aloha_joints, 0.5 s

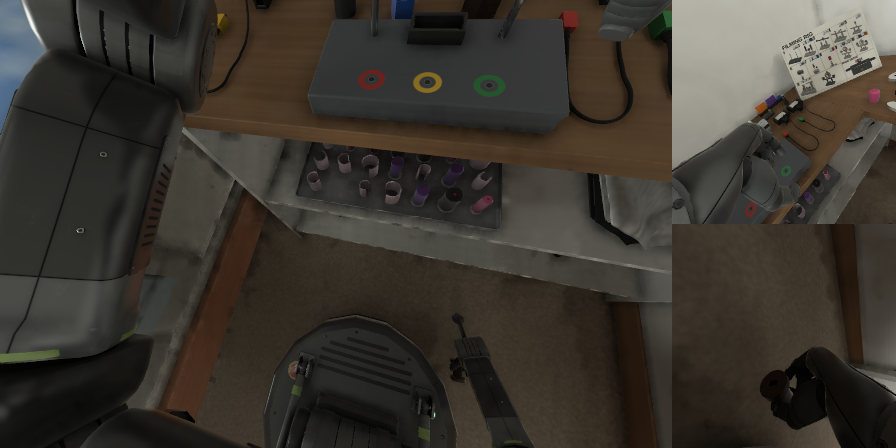R joints 11 12 -13 63 -8 -69 91, 170 -309 74, -52 26 -82, 7 -94 -34, 11, tips 15 28 124, 17 65 125, 6 44 64, -10 41 57, -22 41 52. L joints 128 4 -39 111 69 -115 73, 465 -63 927, 3 -28 -96, -91 39 -14, 28, tips 15 -17 125, 15 -77 125, 6 -43 75, -10 -40 66, -21 -39 60. Torso joints 5. Base. Head 15 42. Camera 320 21 981, 28 20 -94, 22 -97 -13
[2.238, 0.062, -0.672, 1.943, 1.213, -2.016, 1.277, 0.30, 0.015, -0.017, 0.125, 0.015, -0.077, 0.125, 0.006, -0.043, 0.075, -0.010, -0.040, 0.066, -0.021, -0.039, 0.060, 0.199, 0.216, -0.226, 1.100, -0.140, -1.197, 1.582, 0.12, 0.015, 0.028, 0.124, 0.017, 0.065, 0.125, 0.006, 0.044, 0.064, -0.010, 0.041, 0.057, -0.022, 0.041, 0.052, 0.005, 0.000, 0.000, 0.000, 0.264, 0.724]

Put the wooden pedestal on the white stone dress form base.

[2.236, 0.063, -0.673, 1.944, 1.212, -2.015, 1.276, 0.29, 0.014, -0.017, 0.124, 0.015, -0.077, 0.125, 0.006, -0.043, 0.075, -0.010, -0.040, 0.066, -0.021, -0.039, 0.060, 0.174, 0.228, -0.223, 1.160, -0.128, -1.233, 1.574, 0.00, 0.018, 0.050, 0.117, 0.019, 0.042, 0.117, 0.006, 0.045, 0.063, -0.011, 0.043, 0.056, -0.022, 0.042, 0.051, 0.005, 0.000, 0.000, 0.000, 0.266, 0.724]
